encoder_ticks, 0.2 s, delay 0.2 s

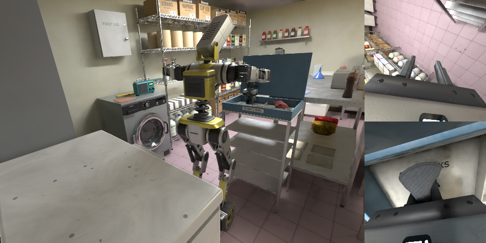R joints 80 15 -94 51 -96 76 -135, 590 -127 828, 7 -1 -100, -13 -99 0, 23. L joints 91 61 -91 126 58 -75 -21, 472 221 976, 58 0 -82, -82 0 -58, 50. Torso joints 391. Base. Camera -1026 -566 1266, 75 56 -34, 58 -81 -6
2959,2217,980,2629,952,2915,513,23,3088,2743,1011,3480,2709,1190,1807,50,391,0,0,2048

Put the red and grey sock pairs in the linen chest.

2955,2218,979,2628,951,2911,512,35,3088,2743,1011,3479,2709,1190,1806,50,391,0,0,2048
